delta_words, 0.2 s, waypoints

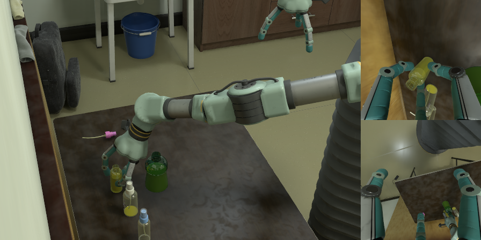R 331 795 1402, 0 100 0, -46 0 -89, 142, tips 0 -82 147, 71 41 147, -71 41 147. L -160 1092 1118, -42 90 -14, 59 38 72, 36, tips 0 25 147, 22 -13 147, -23 -14 146. Camera 1146, 1 62 78, 100 -2 0

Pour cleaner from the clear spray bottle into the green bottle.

R right 0 tipaway 0 L up 1 close 7t500498500i497502499m503502501
